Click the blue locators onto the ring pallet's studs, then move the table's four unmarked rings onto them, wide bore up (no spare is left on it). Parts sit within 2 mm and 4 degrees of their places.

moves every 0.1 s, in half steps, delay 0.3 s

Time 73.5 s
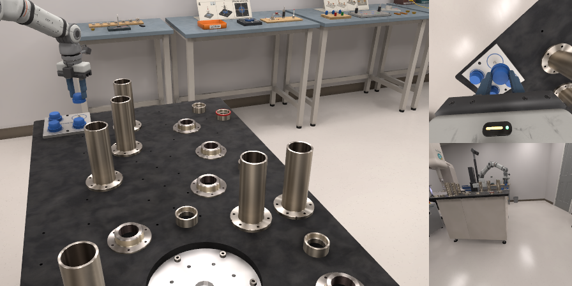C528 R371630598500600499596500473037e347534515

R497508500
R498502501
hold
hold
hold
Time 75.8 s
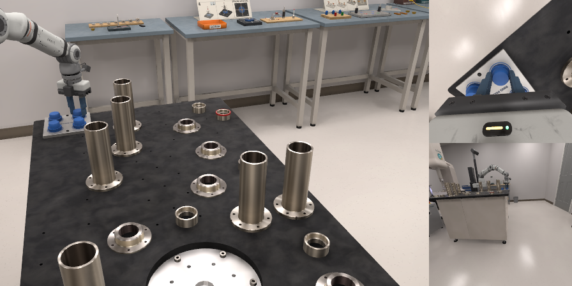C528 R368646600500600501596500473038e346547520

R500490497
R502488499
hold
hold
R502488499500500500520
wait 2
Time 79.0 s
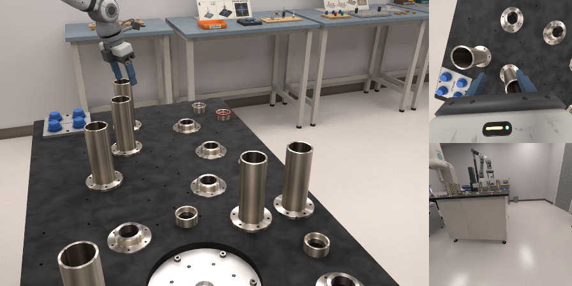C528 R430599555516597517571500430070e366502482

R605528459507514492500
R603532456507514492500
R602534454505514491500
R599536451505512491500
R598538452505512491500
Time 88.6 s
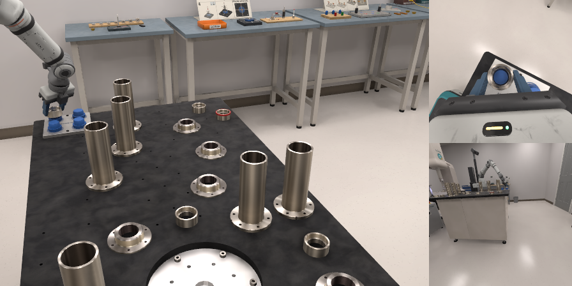C528 R347641594459585533563500578055e349527511

R500502500
hold
hold
hold
hold
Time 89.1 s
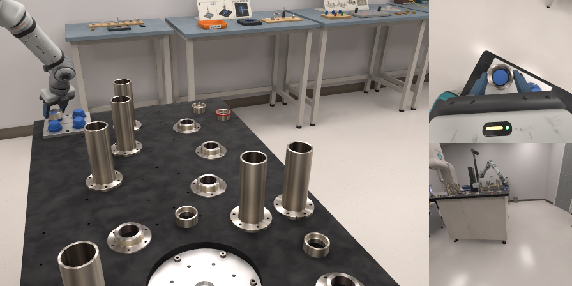C528 R347643594459585534563500578062e349528511

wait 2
R505478491499502498500
R514458479497506497500
R535452454496512495500
R553462429494518492500
R563468413491522492500
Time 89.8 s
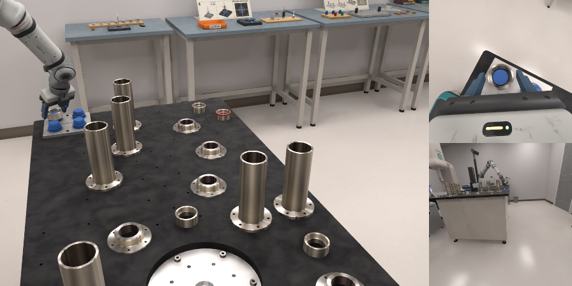C528 R347642593459585533563500577069e349527511

R564470407491522492500
R566472406491522492500
R568472406488522492500
R567472405488520492500
R567472405489520493500
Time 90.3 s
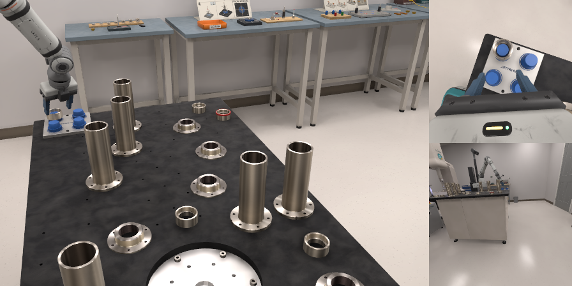C528 R359632576470589535575500567069e352511499

R568472406491520495500
R570470408489520493500
R570470408488520494500
R571468410489520496500
R575466411489518496500
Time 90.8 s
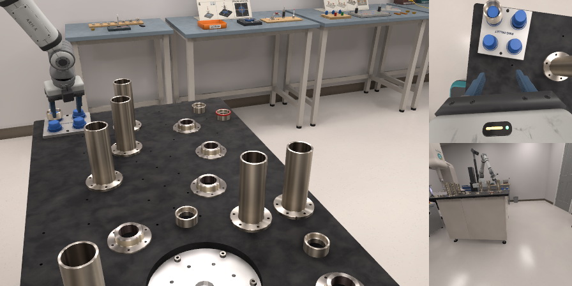C528 R377625552481593532586500552069e357498484

R578462414491518495500
R577460417489518496500
R578458422489518496500
R582456426490518498500
R584452432490518498500
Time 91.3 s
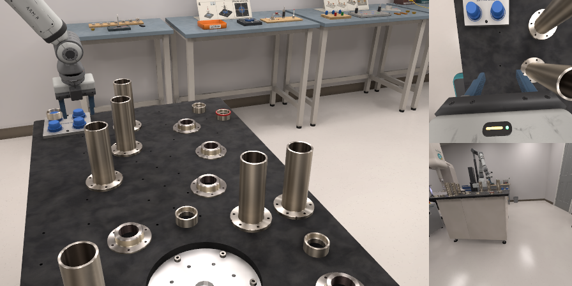C528 R395616529490596526593500537069e360490469

R587450435490516498500
R589452439490516498500
R591464434490516498500
R592480429490516498500
R591498424492514499500
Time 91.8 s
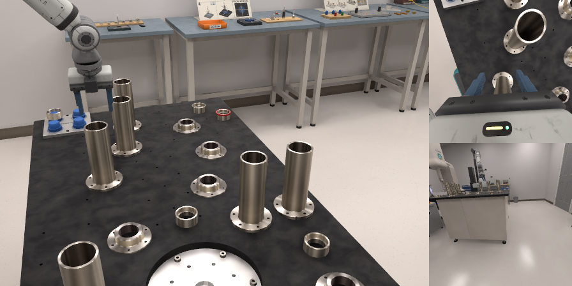C528 R416605511495598520598500522069e362486458

R588512424492514499500
R584526422492514499500
R579536423493514498500
R574548423493514498500
R569556424493514498500
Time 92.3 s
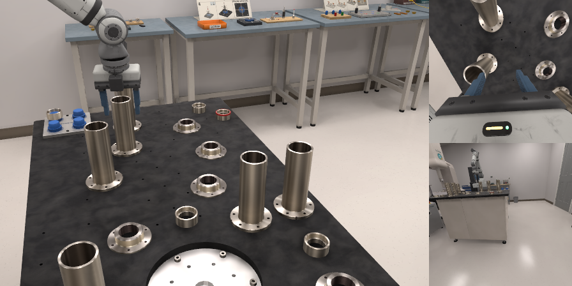C528 R438601493499599513600500508069e372489451

R566560426493514501500
R563562426493512501500
R562566427494512499500
R562568427494512499500
R560566428494512499500
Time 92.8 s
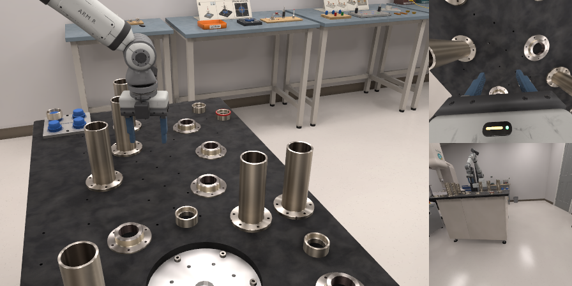C528 R457613473500600507600500496069e386499447

R559566432494510499500
R552558440496508498500
R544550449496508498500
R531538465
R518528478497504500500
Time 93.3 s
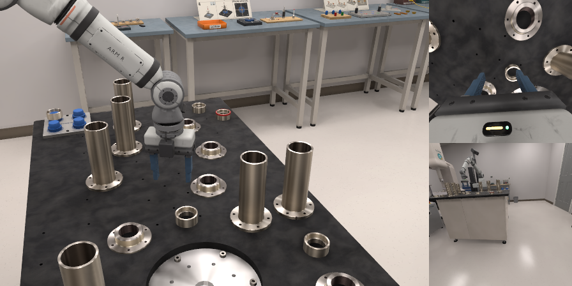C528 R473630455500600502599501486069e401514440

R510516490
R503508495
hold
hold
hold
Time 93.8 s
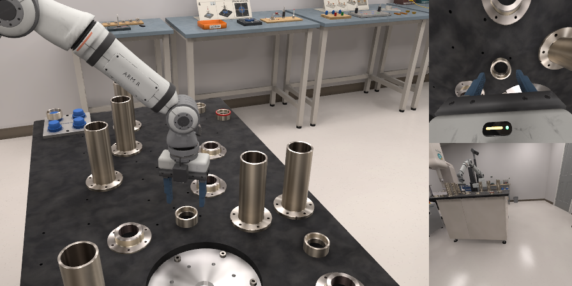C528 R480639446500600500598500481069e408523437

R500514500
R500528500
R499540498
R500540500
R500536500
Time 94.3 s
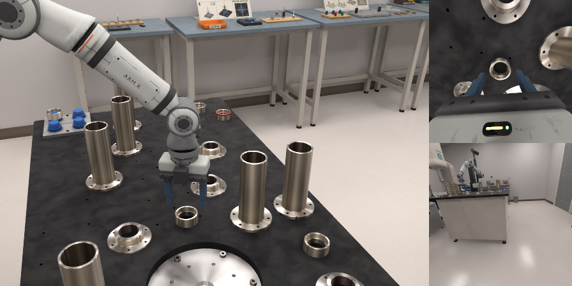C528 R480641446500600500598500481069e408524437

R500528500500500500460
R500516500500500500460
R500508500500500500460
R500502500500500500460
R500502500500500500490
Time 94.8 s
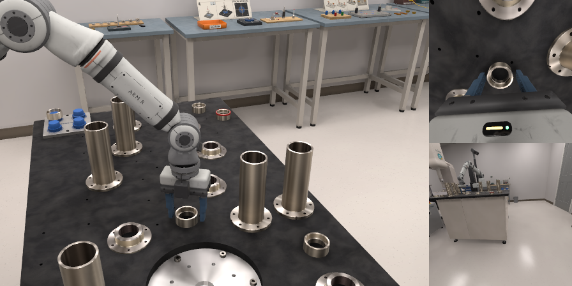C528 R480650446500600500598500481063e411530437

R500502500500500500490
R500502500500500500490
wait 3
R497478505
R490454513
R474432534
R456426554
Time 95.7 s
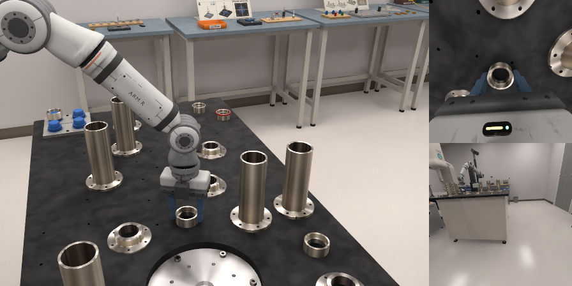C528 R480650446500600500598500481055e411531437

R447424568
R443426569
R443428569
R442430572
R441430573
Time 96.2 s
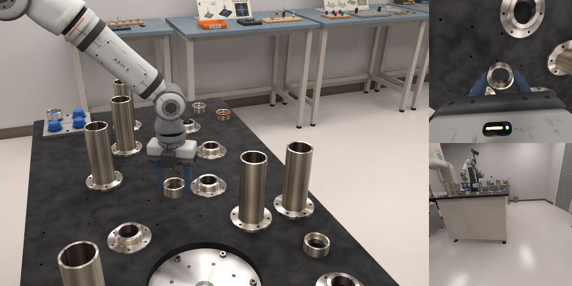C528 R471634457500600500598500481055e403517442

R440430572
R440430572500502500500
R438434573
R435436573
R434438571
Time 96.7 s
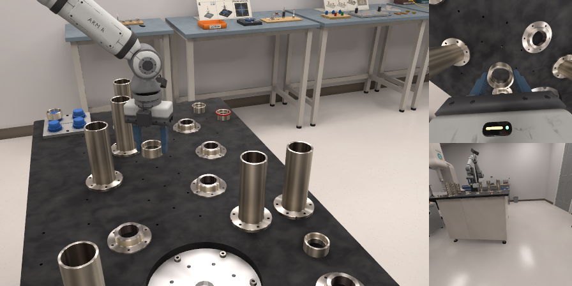C528 R456616476500600500598500481055e388502450

R431442571
R427450572
R421466574
R418484576
R416504578
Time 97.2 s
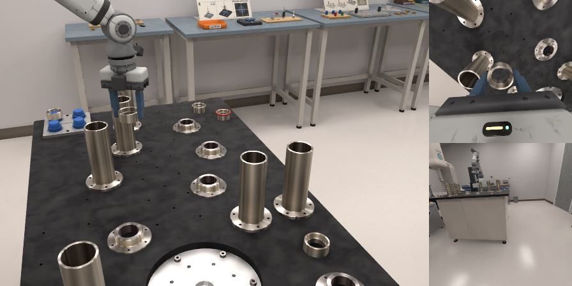C528 R439601494501600500598499481055e373491455

R417514579
R418522576
R419526575501502502500
R418532574
R421534574
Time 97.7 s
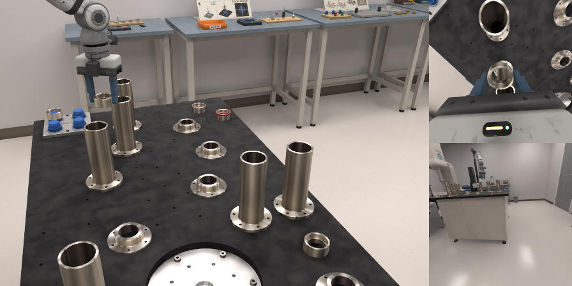C528 R418599514501600500598499481055e362488462

R421538574500500500500
R421540574
R422540573
R422542573
R422542573500502500500
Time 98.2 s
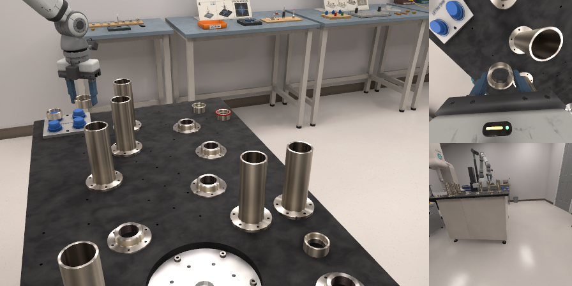C528 R397609533500600499598500480055e356491473

R421544571
R423542570
R423544570
R424544571503502500500
R427544569
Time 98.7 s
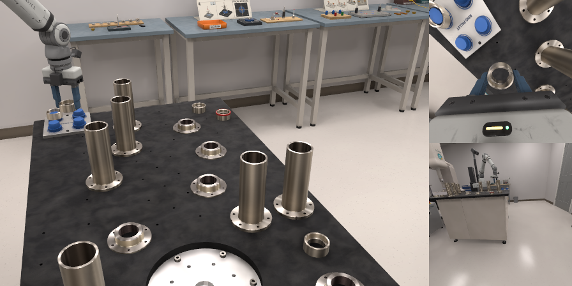C528 R377620551500600499598499479055e349498487

R435538560
R446532551
R462526536
R475518523
R488510510
